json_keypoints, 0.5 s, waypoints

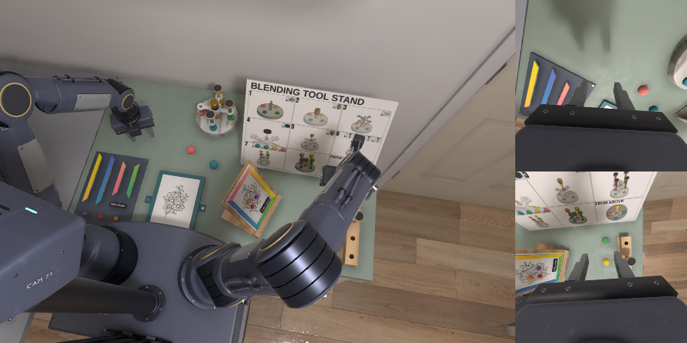R 347 -433 209, 26 0 -97, 0 -100 -1, 47. L 445 166 94, 0 0 -100, 44 -90 0, 48. Base. Camera -9 -276 1105, 36 6 -93, 17 -99 0
{"right": {"points": [316.2, -433.4, 325.1, 347.4, -399.2, 209.4, 347.1, -466.7, 209.0]}, "left": {"points": [445.3, 165.7, 213.8, 460.2, 135.3, 93.8, 430.7, 196.1, 93.7]}, "base": [0.0, 0.0, 0.000]}

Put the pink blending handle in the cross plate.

{"right": {"points": [275.9, -517.2, 294.2, 307.1, -483.3, 178.4, 306.9, -550.8, 178.3]}, "left": {"points": [445.2, 165.4, 213.8, 459.8, 135.0, 93.8, 431.1, 196.1, 93.8]}, "base": [0.5, 0.3, 0.000]}
